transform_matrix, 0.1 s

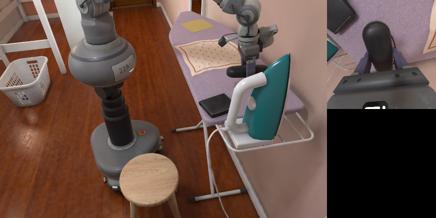R 698 126 957, 13 9 -99, -60 80 0, 59. Camera 916 -675 1449, -47 59 -65, 81 59 -5
matrix: -0.789 -0.600 0.128 0.698 -0.593 0.800 0.094 0.126 -0.159 -0.001 -0.987 0.957; gripper: 0.059

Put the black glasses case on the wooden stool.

matrix: -0.790 -0.601 0.123 0.694 -0.593 0.800 0.093 0.122 -0.154 0.001 -0.988 0.963; gripper: 0.050
